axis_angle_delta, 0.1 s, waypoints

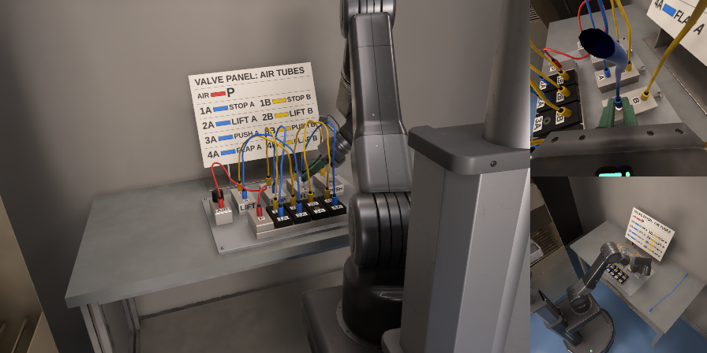R 582 15 86, 8 75 -66, 99 -11 0, 13. Base. Camera -451 244 523, 92 -9 -38, -13 -99 -7

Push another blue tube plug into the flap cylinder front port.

position: -0.1 0.1 -0.5; gripper: 0.0
base: 0.1 0.1 0.0
